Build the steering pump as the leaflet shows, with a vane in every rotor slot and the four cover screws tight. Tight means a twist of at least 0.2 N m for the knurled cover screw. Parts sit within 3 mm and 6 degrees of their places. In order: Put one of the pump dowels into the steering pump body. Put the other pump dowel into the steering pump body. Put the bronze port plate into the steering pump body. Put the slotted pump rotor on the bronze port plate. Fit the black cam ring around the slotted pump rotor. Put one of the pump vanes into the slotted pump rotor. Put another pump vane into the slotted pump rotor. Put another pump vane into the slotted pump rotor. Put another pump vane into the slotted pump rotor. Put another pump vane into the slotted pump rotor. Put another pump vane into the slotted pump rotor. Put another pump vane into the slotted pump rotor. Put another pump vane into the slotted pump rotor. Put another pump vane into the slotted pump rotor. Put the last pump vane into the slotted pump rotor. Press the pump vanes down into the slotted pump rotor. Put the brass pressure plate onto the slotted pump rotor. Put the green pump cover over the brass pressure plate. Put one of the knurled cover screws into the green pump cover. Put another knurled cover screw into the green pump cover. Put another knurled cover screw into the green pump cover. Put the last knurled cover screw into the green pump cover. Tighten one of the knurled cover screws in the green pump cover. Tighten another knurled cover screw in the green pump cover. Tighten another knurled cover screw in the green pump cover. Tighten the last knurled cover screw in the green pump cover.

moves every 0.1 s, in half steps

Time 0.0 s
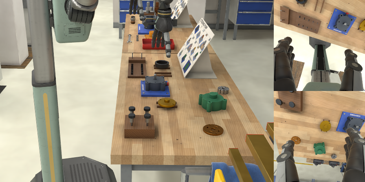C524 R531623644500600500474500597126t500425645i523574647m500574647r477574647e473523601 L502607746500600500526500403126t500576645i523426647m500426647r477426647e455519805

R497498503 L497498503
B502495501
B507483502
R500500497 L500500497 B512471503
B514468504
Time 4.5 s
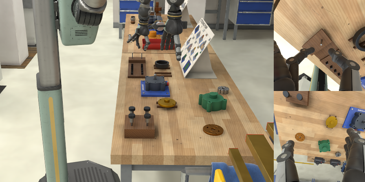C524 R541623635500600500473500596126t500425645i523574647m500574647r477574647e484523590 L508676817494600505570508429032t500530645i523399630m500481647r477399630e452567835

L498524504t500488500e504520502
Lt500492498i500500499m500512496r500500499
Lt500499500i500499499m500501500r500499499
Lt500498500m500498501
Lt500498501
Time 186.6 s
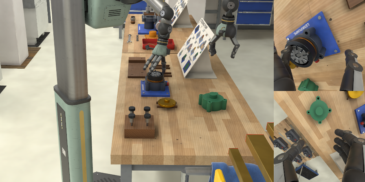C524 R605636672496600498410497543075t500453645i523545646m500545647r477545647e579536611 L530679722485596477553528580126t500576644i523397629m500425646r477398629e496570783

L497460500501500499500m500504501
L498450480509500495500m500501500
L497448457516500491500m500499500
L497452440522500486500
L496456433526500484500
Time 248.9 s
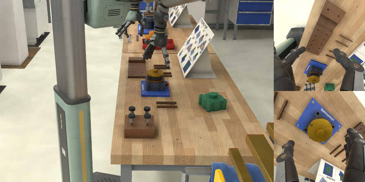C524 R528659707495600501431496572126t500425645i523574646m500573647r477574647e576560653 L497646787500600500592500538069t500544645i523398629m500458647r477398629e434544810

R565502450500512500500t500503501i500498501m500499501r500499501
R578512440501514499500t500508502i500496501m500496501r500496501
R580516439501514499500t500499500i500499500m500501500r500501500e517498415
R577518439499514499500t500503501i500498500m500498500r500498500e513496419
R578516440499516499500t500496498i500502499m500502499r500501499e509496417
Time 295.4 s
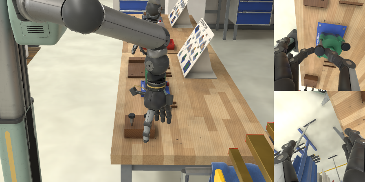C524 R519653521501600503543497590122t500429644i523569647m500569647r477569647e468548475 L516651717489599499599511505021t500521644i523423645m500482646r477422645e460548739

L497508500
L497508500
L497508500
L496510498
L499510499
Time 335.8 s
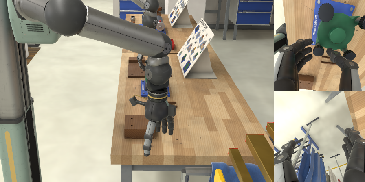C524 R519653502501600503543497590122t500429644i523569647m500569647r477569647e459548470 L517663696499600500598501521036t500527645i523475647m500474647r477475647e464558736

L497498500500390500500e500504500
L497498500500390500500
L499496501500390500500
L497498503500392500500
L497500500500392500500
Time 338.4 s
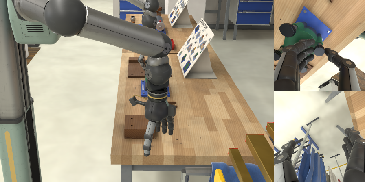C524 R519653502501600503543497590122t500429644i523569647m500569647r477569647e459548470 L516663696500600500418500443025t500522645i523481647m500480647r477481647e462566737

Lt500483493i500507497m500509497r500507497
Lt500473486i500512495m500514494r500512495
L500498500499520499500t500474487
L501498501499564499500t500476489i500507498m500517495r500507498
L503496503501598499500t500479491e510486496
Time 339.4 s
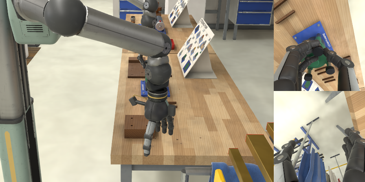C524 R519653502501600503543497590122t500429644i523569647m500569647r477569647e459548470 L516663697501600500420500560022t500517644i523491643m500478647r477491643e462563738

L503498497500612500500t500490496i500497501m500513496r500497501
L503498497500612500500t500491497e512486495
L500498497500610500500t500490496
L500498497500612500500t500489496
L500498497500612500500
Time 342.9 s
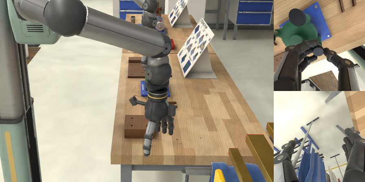C524 R519653502501600503543497590122t500429644i523569647m500569647r477569647e459548470 L516663696500600500450500413022t500518645i523489644m500478647r477489644e467551735

L503496503501446499500m500499500
L501498501500408500500i500499500r500499500
L500500503500394500500t500500499i500498500m500498500r500498500
L500500503500390500500i500497500m500498500r500497500e500508500
L499498501500390500500t500504500i500494501m500495500r500494501
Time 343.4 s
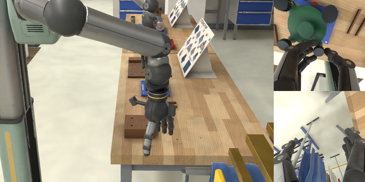C524 R519653502501600503543497590122t500429644i523569647m500569647r477569647e459548470 L516663696500600500527500404027t500521645i523487644m500476647r477487644e466554735

L497498500500390500500t500507500i500490502m500494500r500490502
L496500501500390500500i500490502m500497500r500490502
L499500501500390500500t500504500
L499498501500392500500i500496501m500502500e500506500
L499498501500390500500m500503499r500498500
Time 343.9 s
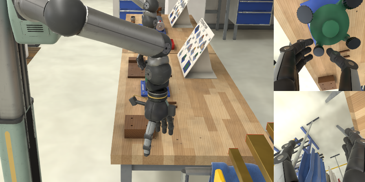C524 R519653502501600503543497590122t500429644i523569647m500569647r477569647e459548470 L516663696500600500597500475038t500527645i523476647m500472647r477476646e465557736

L499498501500390500500
L497498500500390500500i500499500m500501500r500499500
L497498500500392500500e501504499
L496498501500392500500
L497498500500390500500
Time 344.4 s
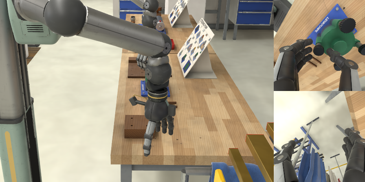C524 R519653502501600503543497590122t500429644i523569647m500569647r477569647e459548470 L517663696500600500570500571036t500527645i523475647m500474647r477475646e464559737

L497500500500390500500
L499498501500390500500
L496498501500392500500e503506497
L496498501500392500500
L497498500500390500500
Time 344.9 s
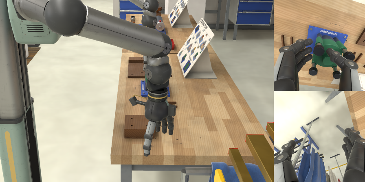C524 R519653502501600503543497590122t500429644i523569647m500569647r477569647e459548470 L516663696500600500473500596036t500527645i523475647m500474647r477475646e463562737

L497500500500390500500
L497498500500392500500e501506499
L497498500500390500500
L496498498500390500500
L496500498500390500500
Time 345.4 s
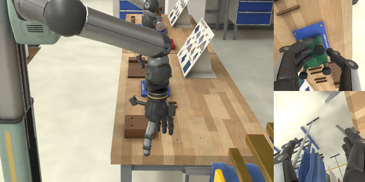C524 R519653502501600503543497590122t500429644i523569647m500569647r477569647e459548470 L516663696500600500403500525036t500527645i523475647m500474647r477475646e462564737

L499498499499390499500e501502499
L499498499499392499500
L499498499500398500500
L497500500500436500500
hold
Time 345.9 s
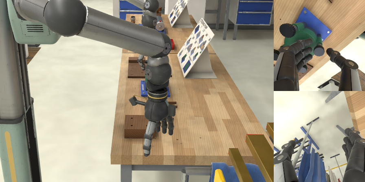C524 R519653502501600503543497590122t500429644i523569647m500569647r477569647e459548470 L516663696500600500420500440036t500527645i523475647m500474647r477475646e461566737

hold
L497498500500500500500
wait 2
Lt500498500i500502500m500502500r500501500
Lt500495500i500506500m500505500r500505500
Lm500505500
Lt500495500i500506500m500505500r500505500
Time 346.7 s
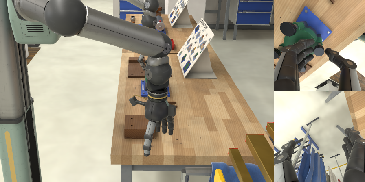C524 R519653502501600503543497590122t500429644i523569647m500569647r477569647e459548470 L516663696500600500421500439029t500524645i523479647m500478647r477478646e461566737

Lt500495500i500505500m500505500r500505500
Lt500495500m500501500r500504500
Lt500494498i500503499m500504499r500502499
Lt500483492i500508496m500511496r500507497
Lt500473486i500513494m500517493r500512495
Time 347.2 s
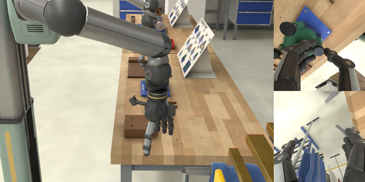C524 R519653502501600503543497590122t500429644i523569647m500569647r477569647e459548470 L516663696500600500421500439022t500519644i523488645m500479647r477486645e461566737

L500502503t500477489i500510496m500516494r500509497
L501502504500508500500i500506498m500518494r500506498
L503502506500546500500t500480491i500502500m500519494r500502500
L503502506500588500500t500482492i500500501
L503500506500606500500t500483493i500499501m500518495r500499501e504492499
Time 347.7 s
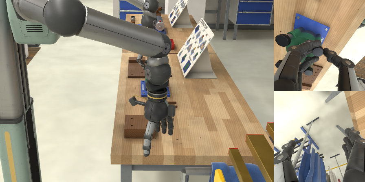C524 R519653502501600503543497590122t500429644i523569647m500569647r477569647e459548470 L515663696500600500402500479022t500517643i523495642m500478647r477494642e462566737

L504500507499610499500t500484494i500498501m500517495r500498501
L504502504499612499500t500485494m500516495
L505502503500612500500t500486495i500498501m500515496r500498501e512486495
L504502502500612500500t500487495i500498501r500498501
L504502502500610500500t500488496i500498501m500514496r500498501
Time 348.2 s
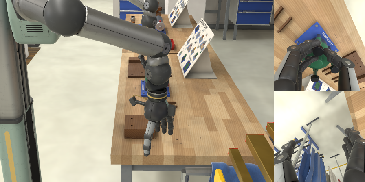C524 R519653502501600503543497590122t500429644i523569647m500569647r477569647e459548470 L516663697500600500433500574022t500518644i523493643m500478647r477491644e462563737

L504502502500610500500
L503502500500612500500t500489496r500498500
L503502500499612499500i500499500m500513496
L501502499499610499500e507490496
L501502499501610499500
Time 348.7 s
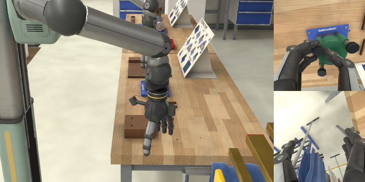C524 R519653502501600503543497590122t500429644i523569647m500569647r477569647e459548470 L516663697500600500530500595022t500518644i523492644m500478647r477489644e463561737

L501502499501612499500t500488496i500501500m500515496r500501500
L499502499500610500500t500487495m500516496
L499502499500612500500r500502500e507490496
L499502499500612500500r500501500
L497502497500612500500t500489496
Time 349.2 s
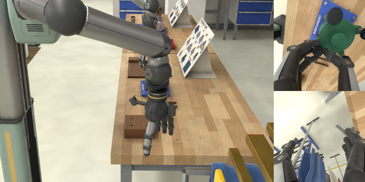C524 R519653502501600503543497590122t500429644i523569647m500569647r477569647e459548470 L517663696500600500598500522022t500517644i523493644m500477647r477491644e464558736

L496502498500610500500t500490496i500499500m500516495r500499500e509490495
L496502498500612500500t500491497m500515496
L494502500500612500500
L496502501500610500500t500492497i500499501r500499501e509488495
L497502503500610500500t500491497
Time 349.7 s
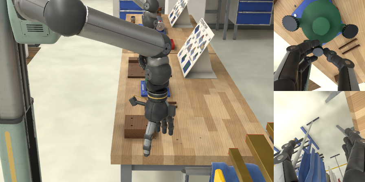C524 R519653502501600503543497590122t500429644i523569647m500569647r477569647e459548470 L517663696499600500568501426022t500518644i523491644m500478647r477489644e466555735

L496500504499610499500m500514496
L496500504499610499500
L497502505500610500500t500491497i500499500m500513496r500499500e510484493
L497502505501610499500t500492497m500512497
L498500504501604499500m500511497
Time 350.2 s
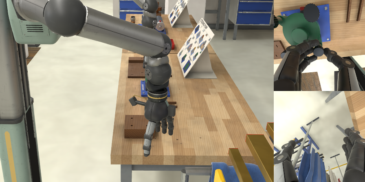C524 R519653501501600503543497590122t500429644i523569647m500569647r477569647e459548470 L516663696500600500471500404022t500519645i523490645m500479647r477488645e467552735

L498500504500562500500
L498500504500522500500t500490497m500511497
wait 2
L499498501500500500500
hold
L499500501
hold
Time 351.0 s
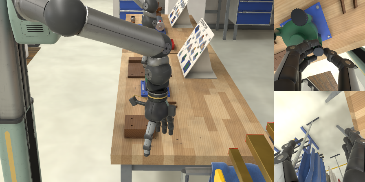C524 R519653502501600503543497590122t500429644i523569647m500569647r477569647e459548470 L516663696500600500453500412023t500519645i523490645m500479647r477488645e467551735

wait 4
Lt500491497
L500500503500496500500t500496499m500506499
L500502506500484500500t500501500m500500501
L500502506499448499500i500499500m500499500r500499500
L500502503499410499500
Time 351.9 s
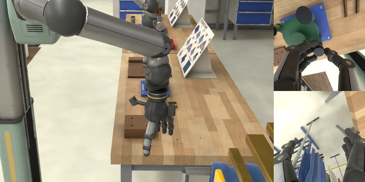C524 R519653502501600503543497590122t500429644i523569647m500569647r477569647e459548470 L516663696500600500463500407025t500520645i523490645m500478648r477488645e467552735

L500500503500394500500t500500499i500498500m500498499r500498500
L500500503500392500500t500501500i500497500m500498500r500497500
L499498501500390500500t500504500i500493501m500495500r500493501e504508499
L497498500500390500500t500507500i500488501m500495500r500490501
L499498499500390500500t500507499i500489501m500497499r500491501
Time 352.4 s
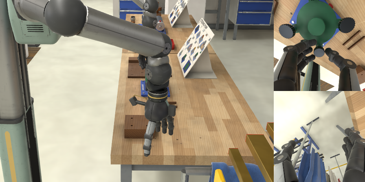C524 R519653502501600503543497590122t500429644i523569647m500569647r477569647e459548470 L517664696500600500567500425033t500525645i523483645m500474647r477481646e465555736

L497500500500392500500t500503500i500492501m500500499
L499500501500390500500r500497501
L499500501500390500500t500499500m500501500e501506499
L499498501500390500500r500499500
L497498500500392500500r500499500
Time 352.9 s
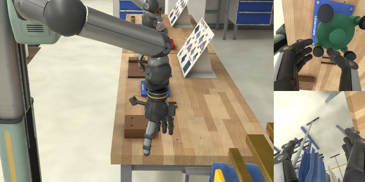C524 R519653502501600503543497590122t500429644i523569647m500569647r477569647e459548470 L517664696500600500598500519036t500528645i523475646m500474647r477475647e464558736

L496500501500392500500
L497498503500392500500e501506499
L499498501500390500500
L497500500500390500500
L497500500500392500500
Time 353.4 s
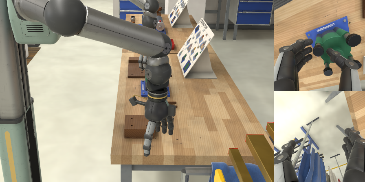C524 R519653502501600503543497590122t500429644i523569647m500569647r477569647e459548470 L517664697500600500533500595036t500527645i523475646m500474647r477475647e463561737

L499498501500392500500
L496498501500390500500e501504499
L496498501500392500500
L497498500499392499500
L497498500500390500500
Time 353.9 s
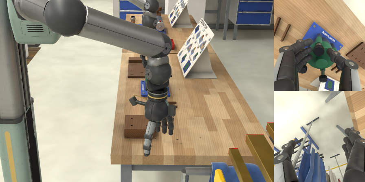C524 R519653502501600503543497590122t500429644i523569647m500569647r477569647e459548470 L516664697500600500436500577036t500527645i523475646m500474647r477475647e462563737

L499498499500392500500
L497500497500392500500e501504499
L496500498500390500500
L499496499500392500500
L497498500500390500500
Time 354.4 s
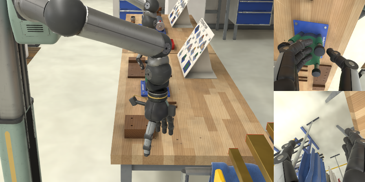C524 R519653502501600503543497590122t500429644i523569647m500569647r477569647e459548470 L516664696500600500401500484036t500527645i523475646m500474647r477475647e462565737

L499500501500398500500e501504499
L499500501500436500500
hold
hold
hold
L497498500t500497500i500503500m500503500r500503500
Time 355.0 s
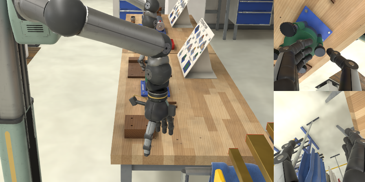C524 R519653502501600503543497590122t500429644i523569647m500569647r477569647e459548470 L516664696500600500421500439036t500527645i523475646m500474647r477475647e462566737

Lt500493500i500504500m500507500r500505500
Lt500495500i500505500m500505500r500505500
Lt500495500i500504500m500505500r500505500
Lt500501500i500504500m500505500r500505500
Lt500499500i500499500m500501500r500501500
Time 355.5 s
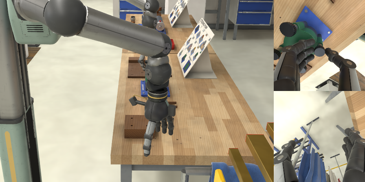C524 R519653502501600503543497590122t500429644i523569647m500569647r477569647e459548470 L516664696500600500420500439025t500523645i523481646m500480647r477482647e462566737

Lt500487495i500505498m500506498r500505498
Lt500474489i500511496m500512495r500511496
Lt500467483i500516494m500517493r500515494
Lt500470484m500519493
L501498504500524497500t500473486i500508498m500522492r500507497
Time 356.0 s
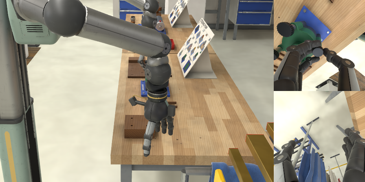C524 R519653501501600503543497590122t500429644i523569647m500569647r477569647e459548470 L515664696500600500419500442021t500516643i523496641m500478647r477496641e462566737

L503496506499568499500t500477489i500502500r500501500
L503496506500598500500t500480491i500498501m500521493r500498501
L504498504500610500500t500483493i500496502m500517495r500496502
L504496504500610500500t500485494i500495502m500515496r500496502e512486495
L504496502500612500500t500487495i500496502m500517495r500496502
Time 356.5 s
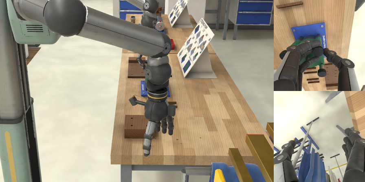C524 R519653502501600503543497590122t500429644i523569647m500569647r477569647e459548470 L515664697500600500405500531022t500517644i523493643m500478647r477493642e462564737

L504498502500612500500t500488495i500497501m500516495
L504498502499610499500t500488495i500497501r500497501
L503496500499610499500t500489496m500515496
L503496500500612500500e512486495
L503498500500612500500t500488495
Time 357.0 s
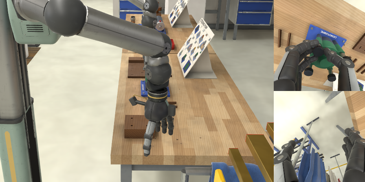C524 R519653502501600503543497590122t500429644i523569647m500569647r477569647e459548470 L516664697500600500479500598022t500518644i523490644m500478647r477490644e463562737

L503498500500612500500i500501500m500516495r500501500
L501498499501610499500
L501496499501610499500
L500496497500610500500e507490496
L500498497500608500500
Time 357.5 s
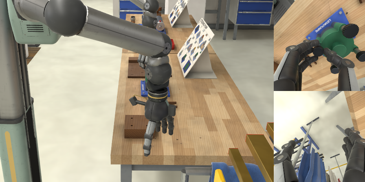C524 R519653502501600503543497590122t500429644i523569647m500569647r477569647e459548470 L517664697500600500574500567022t500518644i523491644m500478647r477491644e464560737

L499498499500610500500t500489496i500499500r500499500
L499498499500610500500e507484496
L497498500500610500500
L497496500501610499500
L496498501500610497500
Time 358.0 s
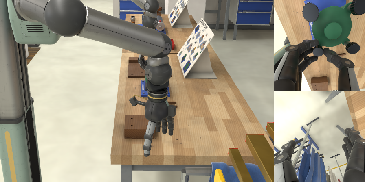C524 R519653502501600503543497590122t500429644i523569647m500569647r477569647e459548470 L517664696500600500595500469022t500518644i523490644m500478647r477490644e465557736

L496498501499610499500
L497496503500610500500e509488495
L497498503500610500500
L497498503501608499500
L497498503501608499500t500489496i500500501m500515495r500500501e509488495
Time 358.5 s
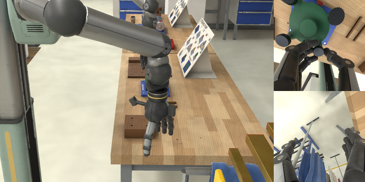C524 R519653502501600503543497590122t500429644i523569647m500569647r477569647e459548470 L516664696500600500522500402022t500518645i523490644m500479647r477490644e466555735

L498498504500610500500
L498498504500610500500
L498498504500584500500t500490497i500499500m500514496r500499500
L500498503500542500500t500491497m500512496
Lt500492497i500498500m500511496r500498500
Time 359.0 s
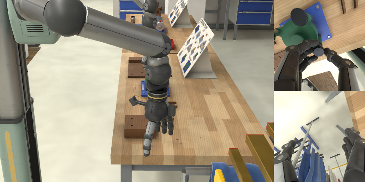C524 R519653502501600503543497590122t500429644i523569647m500569647r477569647e459548470 L516664696500600500453500412022t500519645i523489644m500479647r477489644e467553735

L500498503
Lm500512496
L500498503499496499500t500496498m500506498
L500498503499492499500t500499500i500501500m500499500r500501500e503492497
L500498503501466499500t500499500i500501500r500501500e504498499
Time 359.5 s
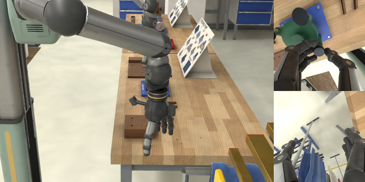C524 R519653502501600503543497590122t500429644i523569647m500569647r477569647e459548470 L516664696500600500458500409025t500521645i523488645m500479647r477488645e467552735

L501498501501426499500t500500499i500499500m500499500r500499500
L499500501500398500500t500500499m500499500
L499500501499390501500t500501500i500498500m500498500r500498500
L500498503500390500500t500504500i500494500m500495500r500494500e504510499
L499498501500392500500t500506500i500490501m500494500r500490501
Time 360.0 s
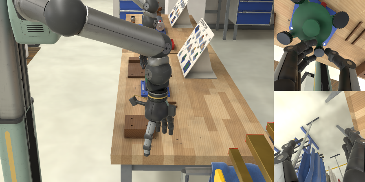C524 R519653502501600503543497590122t500429644i523569647m500569647r477569647e459548470 L517664696500600500550500413031t500523645i523484645m500475647r477485645e466555735

L497498500500392500500i500490502m500497500r500490502
L496500501500390500500t500503500i500493502r500492502
L497500503500390500500i500496501m500501499e501510499
L499498501500390500500
L499498501500392500500i500498500m500501500
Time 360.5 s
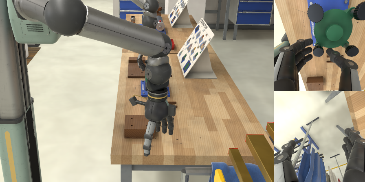C524 R519653502501600503543497590122t500429644i523569647m500569647r477569647e459548470 L517664696500600500600500499036t500527645i523476647m500474646r477475647e465558736

L497500503500390500500r500499500
L499498501500390500500e501506499
L497498500500392500500
L497498500500390500500
L497498500500390500500
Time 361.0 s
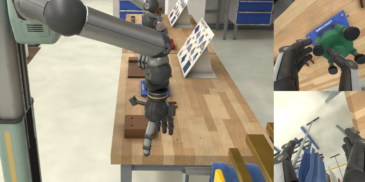C524 R519653502501600503543497590122t500429644i523569647m500569647r477569647e459548470 L517664697500600500551500586035t500527645i523474647m500474647r477475647e463560737

L497498500500390500500e501506499
L497500500500390500500
L497498500500390500500
L496498501500392500500
L496498501500390500500e501504499
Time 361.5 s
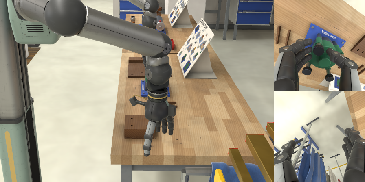C524 R519653502501600503543497590122t500429644i523569647m500569647r477569647e459548470 L516664697500600500461500592035t500527645i523474647m500474647r477475647e462563737

L497498500500392500500
L499498499500392500500
L497500497500390500500
L496500498500390500500
L497500500499390499500e501504499
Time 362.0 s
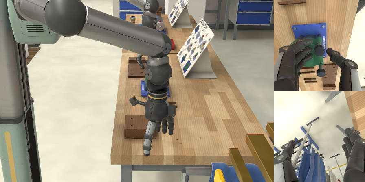C524 R519653502501600503543497590122t500429644i523569647m500569647r477569647e459548470 L516664696500600500400500503035t500527645i523474647m500474647r477475647e462565737

L499498501499390499500
L497498500500390500500
L497500500500414500500
L499500499500460500500
L499498501500490500500
